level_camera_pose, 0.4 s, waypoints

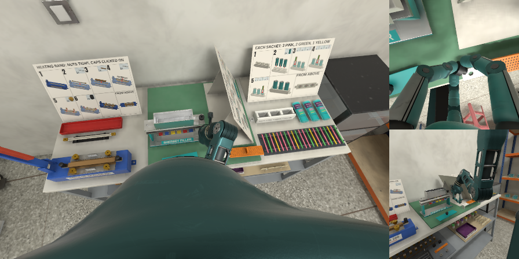R 82 751 320, 17 98 7, 82 -11 -56, 12, tips 0 -2 151, 18 10 152, -17 10 152. Base. Head -7 62. Camera 823, 0 88 47, 100 0 0
R520688330517598507582489444012t500500500i500500500m500500500 B500500500 E500500

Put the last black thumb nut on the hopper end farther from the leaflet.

R519674330542588520589463474000t500504498i489496496m511495495
